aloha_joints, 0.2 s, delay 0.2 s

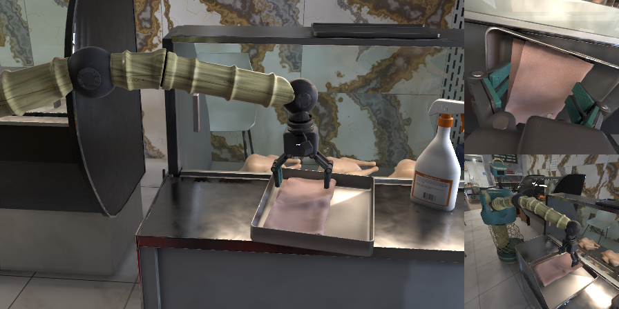R joints 113 32 -12 32 -2 -73 -70, 899 -783 913, 6 -6 -100, 59 -80 9, 110. Torso joints 532. Camera -3 -1589 1493, 59 71 -39, 77 -64 0
[1.965, 0.554, -0.205, 0.552, -0.036, -1.266, -1.216, 0.98, 0.532]

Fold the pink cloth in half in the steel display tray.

[1.964, 0.558, -0.205, 0.551, -0.036, -1.265, -1.220, 0.98, 0.532]
